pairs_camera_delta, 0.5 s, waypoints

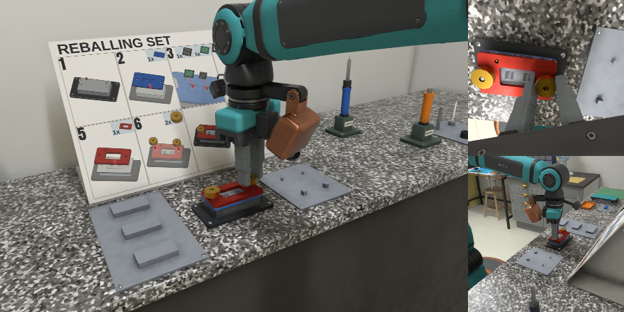R 28 31 604, 4 92 40, 64 -33 69, 24. Camera 1228, -3 -92 -40

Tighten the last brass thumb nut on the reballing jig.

position x=-1 y=+0 z=-1 rotation rx=-2.1 ry=-58.8 rz=-25.4 grip=+15
